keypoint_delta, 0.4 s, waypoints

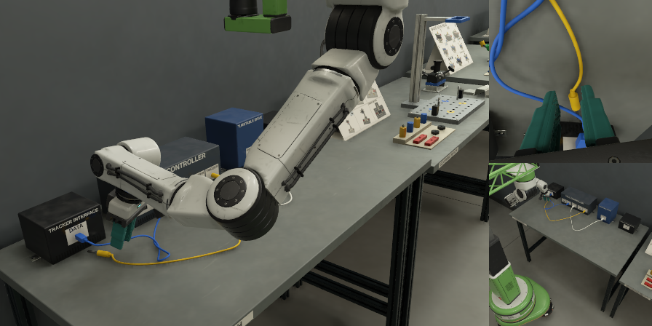R -314 572 965, -33 94 10, -30 0 -95, 26. Base. Camera 629, -2 38 92, 100 5 0

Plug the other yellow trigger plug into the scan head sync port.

R492529503499499496502499505
